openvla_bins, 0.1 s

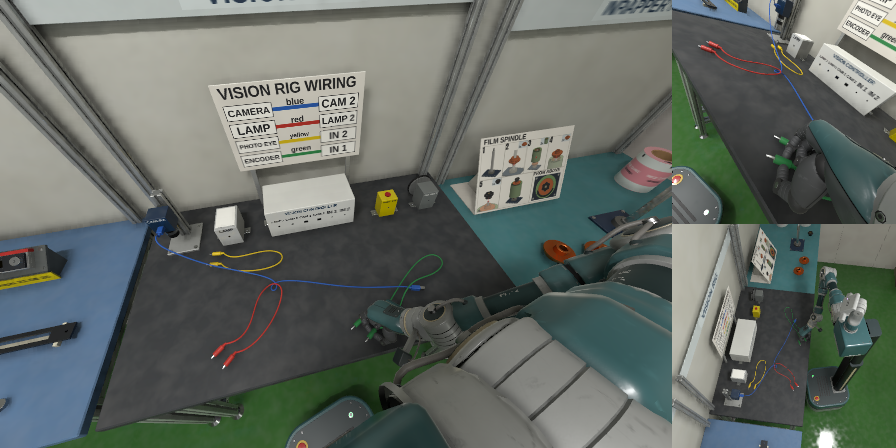R 94 287 635, -17 74 65, -67 -57 47, 1, tips 18 34 106, 18 58 108, 6 44 68, -10 41 60, -21 40 55. Base. Camera 688, 0 -64 -77

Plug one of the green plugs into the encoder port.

128 128 128 128 128 128 1 128 128 128 128 128 128 128 128 128 128 128 128 128 128 128 128 128 128
